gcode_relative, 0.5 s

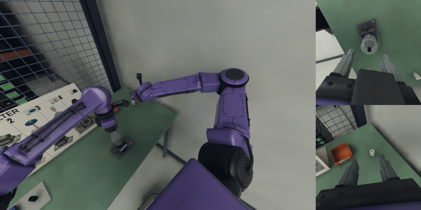R 600 -295 199, 80 -12 -59, -14 -99 0, 48. L 459 -82 168, 0 0 -100, 97 -24 0, 68. Base. Camera 112 -55 610, 54 -47 -69, -66 -75 0

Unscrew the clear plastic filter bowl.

T2 G91 G1 X3.9 Y6.7 Z-39.7 A0.0 B0.0 C2.8 S65.0
